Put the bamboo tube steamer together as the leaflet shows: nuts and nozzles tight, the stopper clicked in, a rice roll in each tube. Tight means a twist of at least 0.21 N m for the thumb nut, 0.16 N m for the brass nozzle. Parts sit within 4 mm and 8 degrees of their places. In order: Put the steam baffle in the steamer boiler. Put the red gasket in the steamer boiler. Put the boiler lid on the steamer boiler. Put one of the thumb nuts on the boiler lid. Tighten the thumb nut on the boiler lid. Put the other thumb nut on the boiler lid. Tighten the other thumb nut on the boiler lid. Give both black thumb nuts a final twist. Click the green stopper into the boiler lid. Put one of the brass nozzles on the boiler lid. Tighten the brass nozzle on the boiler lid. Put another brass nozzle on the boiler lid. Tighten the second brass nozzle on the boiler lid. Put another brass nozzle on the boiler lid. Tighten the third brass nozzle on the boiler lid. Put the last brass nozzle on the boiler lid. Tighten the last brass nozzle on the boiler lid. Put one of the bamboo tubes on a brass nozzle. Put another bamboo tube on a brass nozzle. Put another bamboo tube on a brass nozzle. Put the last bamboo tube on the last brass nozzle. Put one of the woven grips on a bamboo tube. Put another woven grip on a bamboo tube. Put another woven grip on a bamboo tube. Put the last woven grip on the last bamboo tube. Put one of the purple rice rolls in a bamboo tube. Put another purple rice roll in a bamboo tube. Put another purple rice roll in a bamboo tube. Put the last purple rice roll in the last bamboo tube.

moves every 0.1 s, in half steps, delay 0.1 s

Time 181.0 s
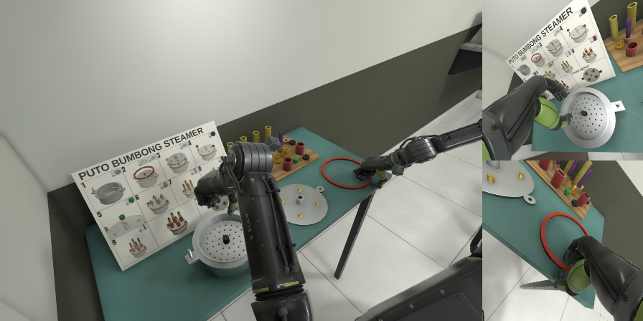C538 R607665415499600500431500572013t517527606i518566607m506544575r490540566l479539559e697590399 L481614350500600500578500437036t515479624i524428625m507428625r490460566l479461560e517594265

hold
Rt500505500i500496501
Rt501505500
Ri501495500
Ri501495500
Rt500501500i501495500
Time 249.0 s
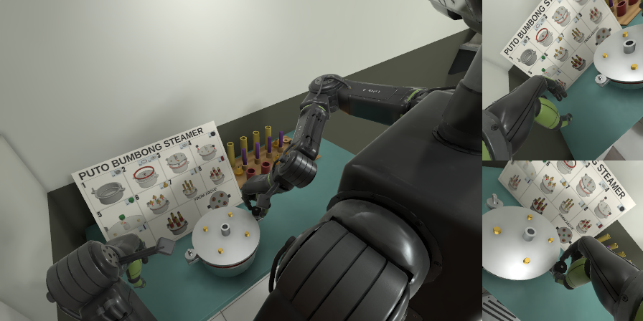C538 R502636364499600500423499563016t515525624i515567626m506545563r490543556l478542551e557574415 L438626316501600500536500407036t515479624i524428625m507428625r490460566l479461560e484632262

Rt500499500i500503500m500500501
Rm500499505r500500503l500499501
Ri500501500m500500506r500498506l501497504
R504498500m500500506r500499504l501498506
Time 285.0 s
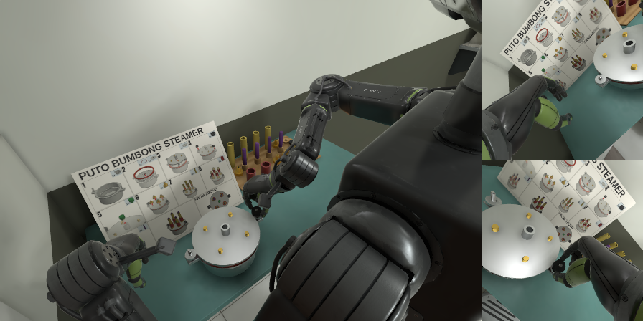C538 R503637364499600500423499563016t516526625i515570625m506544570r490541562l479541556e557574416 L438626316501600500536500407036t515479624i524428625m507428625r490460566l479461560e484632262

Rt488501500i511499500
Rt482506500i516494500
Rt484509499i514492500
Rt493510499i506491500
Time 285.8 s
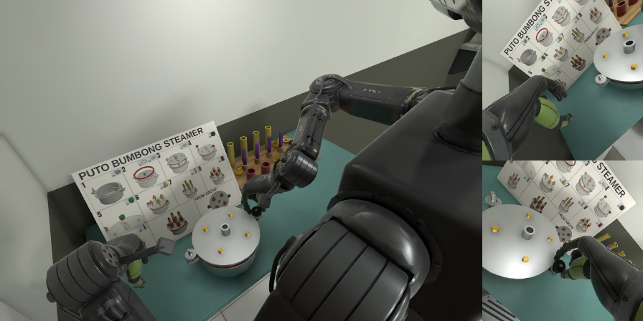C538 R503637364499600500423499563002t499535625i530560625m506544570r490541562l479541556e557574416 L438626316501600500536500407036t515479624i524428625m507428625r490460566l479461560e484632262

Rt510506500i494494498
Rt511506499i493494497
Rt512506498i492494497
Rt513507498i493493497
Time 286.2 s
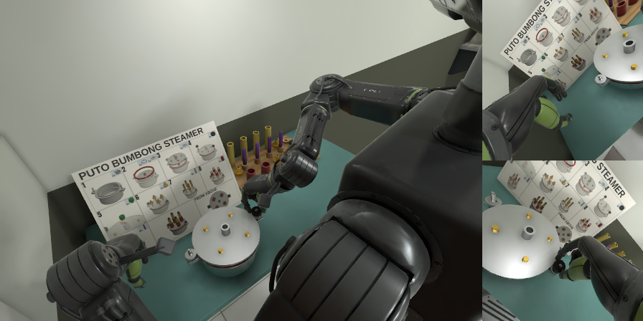C538 R503636364499600500423499563006t502533625i526563625m506544570r490541562l479541556e557574416 L438626316501600500536500407036t515479624i524428625m507428625r490460566l479461560e484632262

Rt513508497i493492497
Rt513510497i494491497
Rt511511497
Rt506500500i497502500
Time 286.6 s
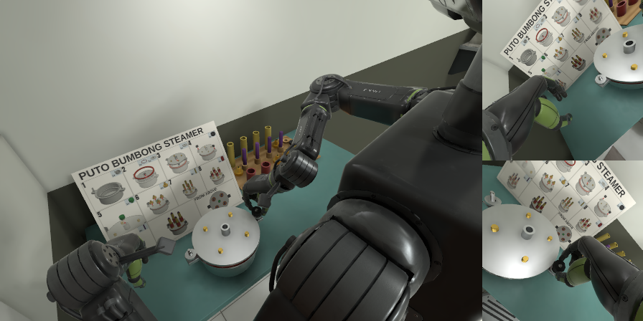C538 R503637365499600500423499563012t512528625i517566625m506544570r490541562l479541556e558574416 L438626316501600500536500407036t515479624i524428625m507428625r490460566l479461560e484632262

Rt503497500i498504500
Rt503496500i499506500
Rt499497500i501504500
Rt491499500i508501500
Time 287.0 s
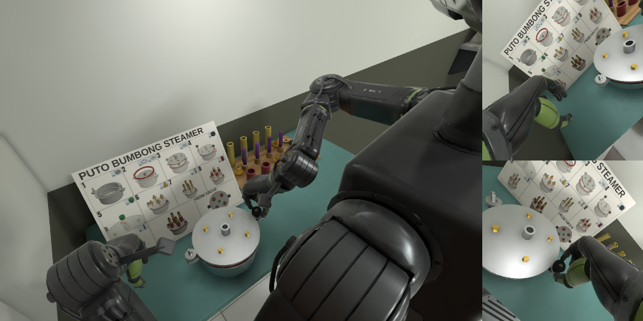C538 R503636364499600500423499563018t516525625i515571625m506544570r490541562l479541556e557574416 L438626316501600500536500407036t515479624i524428625m507428625r490460566l479461560e484632262

Rt484504500i515496500
Rt483508499i516492500
Rt490510499i510491500
Rt499510499i501490499
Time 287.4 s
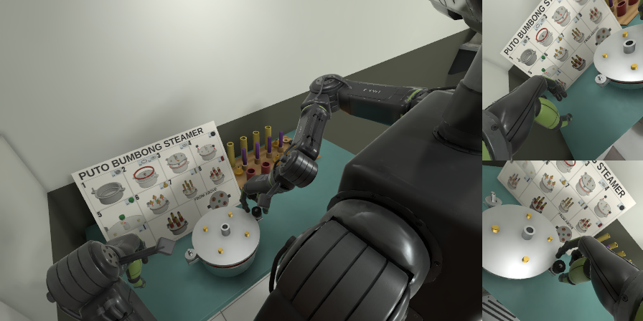C538 R503636364499600500423499563012t498528625i531567625m506544570r490541562l479541556e557574416 L438626316501600500536500407036t515479624i524428625m507428625r490460566l479461560e484632262

Rt508512500i495489498
Rt510511500i493489497
Rt510506501i495493498
Ri495493498
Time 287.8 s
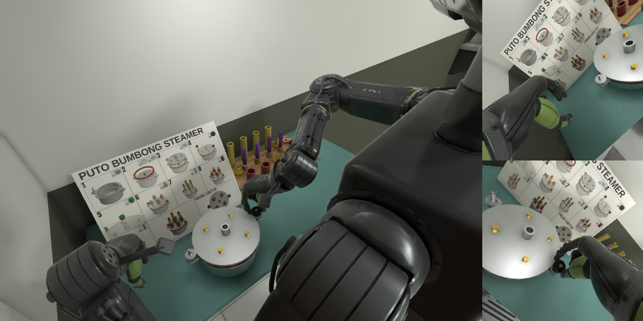C538 R503636364499600500423499563002t499535625i530560625m506544570r490541562l479541556e557574416 L438626316501600500536500407036t515479624i524428625m507428625r490460566l479461560e484632262

Rt511506499i494494497
Rt512506499i493494497
Rt512507498i492493497
Rt512508497i492492497
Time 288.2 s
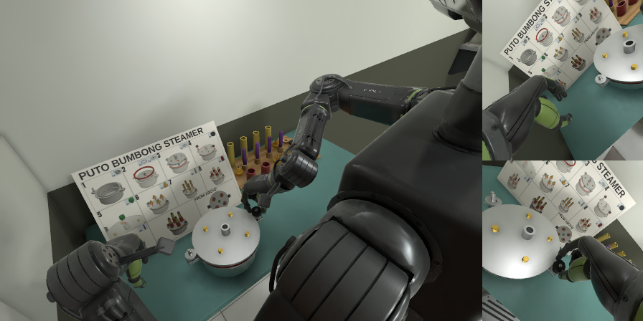C538 R503637365499600500423499563008t504532625i525564625m506544570r490541562l479541556e557574416 L438626316501600500536500407036t515479624i524428625m507428625r490460566l479461560e484632262

Rt512509497i493492497
Rt511511497i495491497
Rt509512497
Rt504499499i498503500
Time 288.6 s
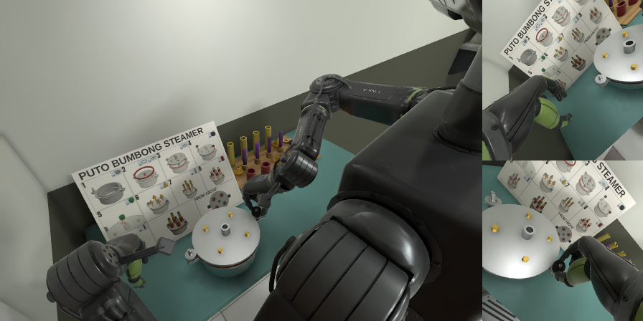C538 R503637365499600500423499563012t513528625i516566625m506544570r490541562l479541556e557574416 L438626316501600500536500407036t515479624i524428625m507428625r490460566l479461560e484632262

Rt502496499i499506500
Rt501496500
R502498500t494498500i506503500
Rt487502500i513498500
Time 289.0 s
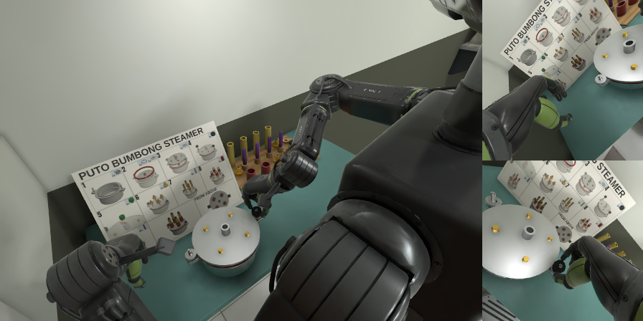C538 R503637364499600500423499563019t515524625i515572625m506544570r490541562l479541556e557574416 L438626316501600500536500407036t515479624i524428625m507428625r490460566l479461560e484632262

Rt482507500i516493500
Rt486509499i512491500
Rt495510499i504491499
Rt505511500i497490499
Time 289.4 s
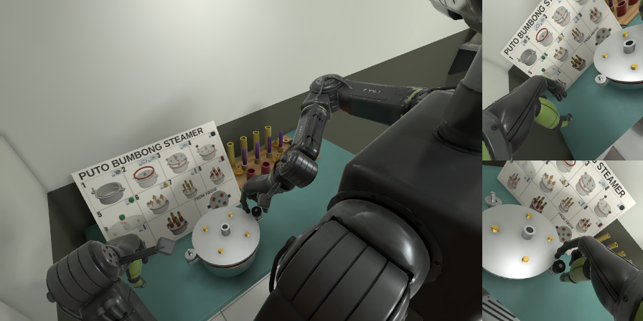C538 R503637364499600500423499563009t497531625i532565625m506544570r490541562l479541556e557574416 L438626316501600500536500407036t515479624i524428625m507428625r490460566l479461560e484632262

Rt510512500i494489498
Rt511507501i495492498
Ri495492497
Rt510506500i494493497
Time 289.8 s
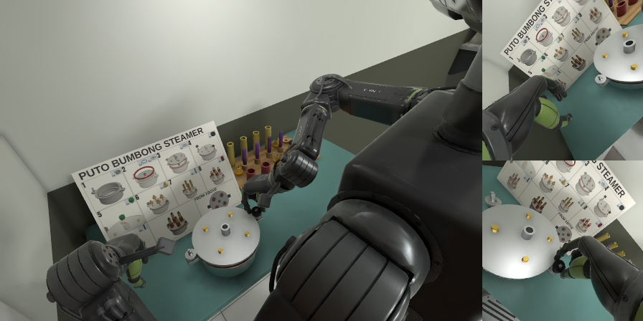C538 R503636365499600500423499564003t500535625i530561626m506544570r490541562l479541556e558574416 L438626316501600500536500407036t515479624i524428625m507428625r490460566l479461560e484632262

Rt511506499i493493497
Rt513506498i493493497
Rt513507498i492492497
Rt513508497i493492497
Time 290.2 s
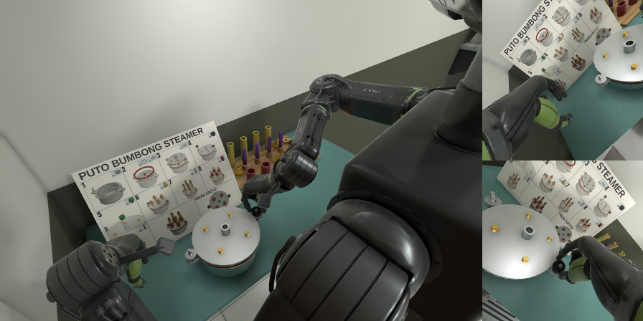C538 R503637365499600500423499563008t505531625i524565626m506544570r490541562l479541556e558574416 L438626316501600500536500407036t515479624i524428625m507428625r490460566l479461560e484632262

Rt512510497i494491497
Rt511511497
Rt505499500i497501500
R502498498t503496500i498504500
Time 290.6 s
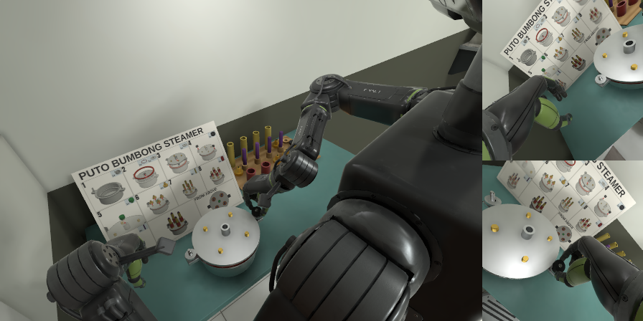C538 R503637365499600500423499563012t514528625i516567625m506544570r490541562l479541556e558574416 L438626316501600500536500407036t515479624i524428625m507428625r490460566l479461560e484632262

Rt502495500i499505500
Rt498497500i503504500
Rt490500500i510500500
Rt483505500i515495500
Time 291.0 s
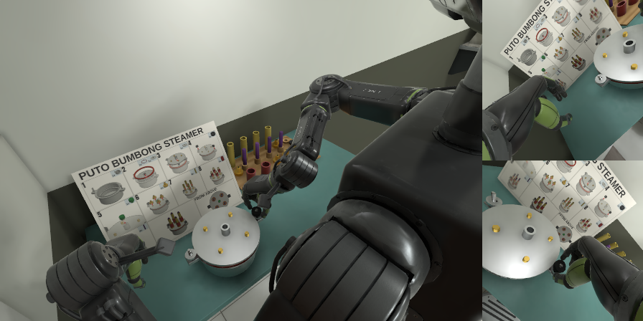C538 R503637364499600500423499563019t514524625i516572625m506544570r490541562l479541556e557574416 L438626315501600500536500407036t515479624i524428625m507428625r490460566l479461560e484632262

Rt484508499i515492500
Rt491510499i508491500
Rt501511499i500490499
Rt508512500i494488498
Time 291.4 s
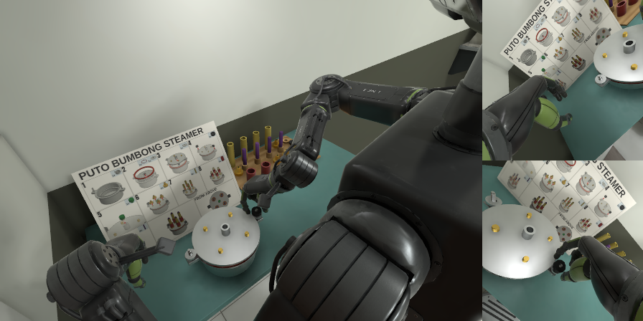C538 R503637364499600500423499563007t497532625i532563626m506544570r490541562l479541556e557574416 L438626316501600500536500407036t515479624i524428625m507428625r490460566l479461560e484632262

Rt510511500i494489497
Rt510506501i495493498
Rt510506500i494494497
Rt511506499i493494497
